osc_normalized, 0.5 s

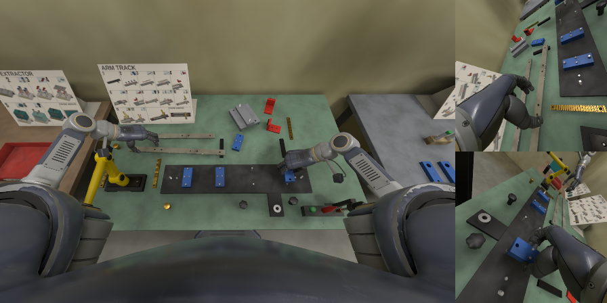R 349 -261 88, 1 1 -100, 0 100 1, 35, tips 15 21 124, 24 71 125, 6 71 125, -11 42 56, -22 42 51. L 443 350 133, 0 0 -100, -49 87 0, 62, tips 15 -8 124, 24 -85 125, 7 -85 125, -10 -40 66, -21 -39 59. Base. Head 0 62. Camera 97 0 746, 47 0 -88, 0 -100 0

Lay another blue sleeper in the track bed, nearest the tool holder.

[-0.020, -0.006, -0.089, 0.001, 0.002, 0.029, 0.59, 0.000, 0.000, 0.000, 0.000, 0.000, 0.000, 0.000, 0.000, 0.000, 0.000, 0.000, 0.000, 0.000, 0.000, 0.000, 0.002, -0.001, -0.001, 0.000, 0.000, 0.000, -0.30, 0.000, 0.000, 0.000, 0.000, 0.000, 0.000, 0.000, 0.000, 0.000, 0.000, 0.000, 0.000, 0.000, 0.000, 0.000, 0.000, 0.000, 0.000, 0.000, 0.000]
